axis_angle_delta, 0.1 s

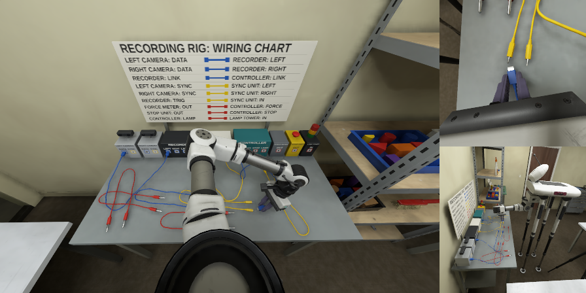R 515 -192 16, -13 38 -92, 95 32 0, 16. Base. Head 0 46. Camera 251 0 672, 70 0 -72, 0 -100 0

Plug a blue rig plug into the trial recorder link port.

position: 0.0 0.1 0.3; gripper: 0.0
base: 0.0 0.0 0.0
head: 0.1 0.0
